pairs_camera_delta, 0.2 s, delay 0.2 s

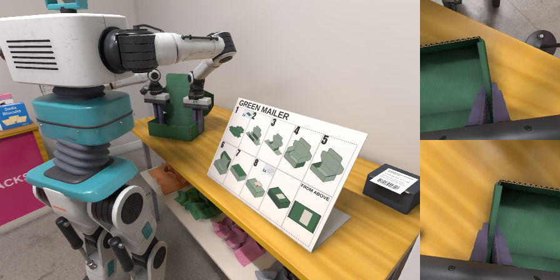R -58 -50 1193, 2 91 41, -93 -14 35, 9. L -268 -88 1278, 3 90 43, -92 -14 36, 9. Base. Camera 1264, -3 -91 -42

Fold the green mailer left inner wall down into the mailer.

R: position x=+0 y=+0 z=+2 rotation rx=+0.4 ry=-0.1 rz=-0.1 grip=+34 | L: position x=-1 y=+4 z=+1 rotation rx=-0.6 ry=+0.0 rz=+0.3 grip=-2 | base forward=+0 left=+0 turn_left=+0.0
